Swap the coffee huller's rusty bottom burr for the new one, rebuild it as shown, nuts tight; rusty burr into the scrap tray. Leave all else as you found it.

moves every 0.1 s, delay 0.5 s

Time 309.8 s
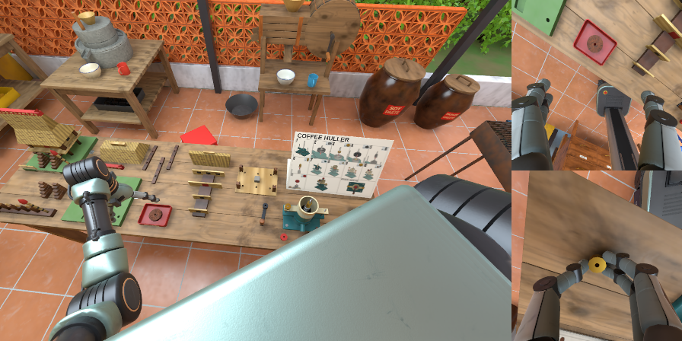C558 R616726308499600503407500464016t500482646i512516647m488514647e610605259 L390666314499600499590502544126t500575645i512426647m488426647e426620245 E474557

R499497499500499500500
R499485499500497500500
R496472500500493500500
R485464505500484500500
R474460511500476500500
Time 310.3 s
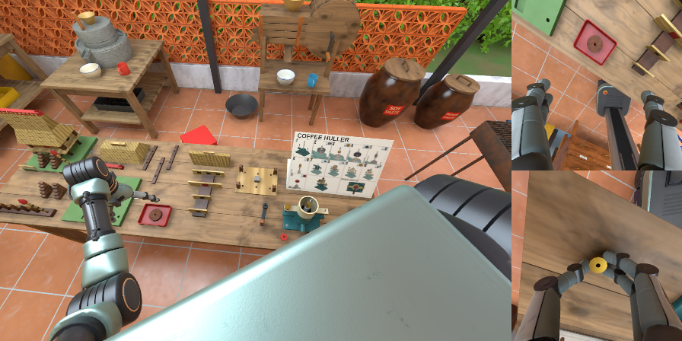C558 R616726308499600503407500464015t500483645i512517647m488514647e609605259 L390666314499600499590502544126t500575645i512426647m488426647e426620245 E474557

R464459515499472501500t500512496i500490497
R459461517499471501500t500514495i500488496m500489496
R456464519499471501500t500515494i500487495m500488496
R456467518499471501500t500516493m500487495
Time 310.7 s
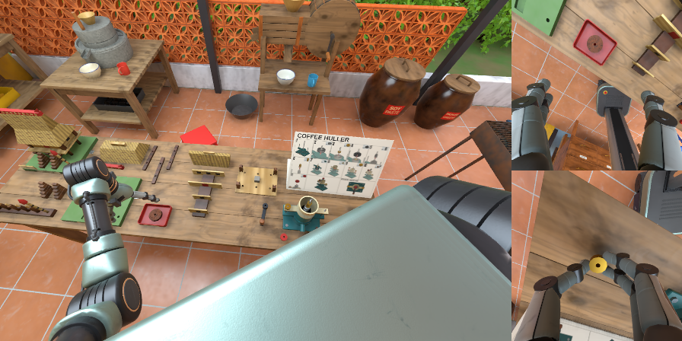C558 R615718309499600502410500457015t500483645i512517647m488514647e614599258 L390666314499600499590502544126t500575645i512426647m488426647e426620245 E474557

R457470519499471501500t500513494i500488495m500489496
R459474519499472500500t500511496i500490497m500491497
R462481517500475500500
R467488514500479501500
